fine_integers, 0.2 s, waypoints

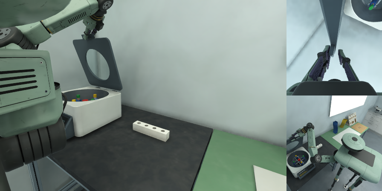R 712 269 481, 44 75 -50, -85 16 -50, 24. Base. Camera 68 -323 385, 89 36 -27, 38 -92 2
71171,26911,48125,-15508,14181,2589,2417,0,0,0

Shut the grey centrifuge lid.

69899,27238,47775,-15590,14169,2576,2405,5,-14,-2
